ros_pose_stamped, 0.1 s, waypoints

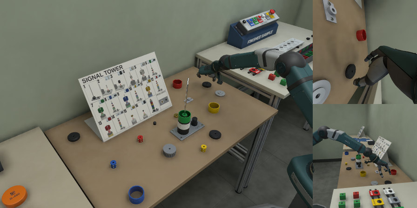R 213 -749 68, -37 -44 -82, 77 -64 0, 47, tips 15 5 124, 15 89 125, 7 44 74. Base. Camera 769 405 827, -17 -78 -61, -98 22 1
pose: {position: {x: 0.2134, y: -0.7486, z: 0.0683}, orientation: {x: 0.863, y: 0.405, z: -0.274, w: 0.126}}
gripper: {position: 0.0468}
thumb: {thumb_x: 0.0150, thumb_y: 0.0047, thumb_z: 0.1241}
index: {index_x: 0.0153, index_y: 0.0891, index_z: 0.1253}
middle: {middle_x: 0.0066, middle_y: 0.0440, middle_z: 0.0740}
base: {forward: 0.0000, left: 0.0000, turn_left: 0.000}

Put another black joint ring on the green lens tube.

pose: {position: {x: 0.2079, y: -0.7557, z: 0.0482}, orientation: {x: 0.862, y: 0.407, z: -0.274, w: 0.127}}
gripper: {position: 0.0464}
thumb: {thumb_x: 0.0150, thumb_y: 0.0048, thumb_z: 0.1242}
index: {index_x: 0.0154, index_y: 0.0897, index_z: 0.1252}
middle: {middle_x: 0.0066, middle_y: 0.0440, middle_z: 0.0741}
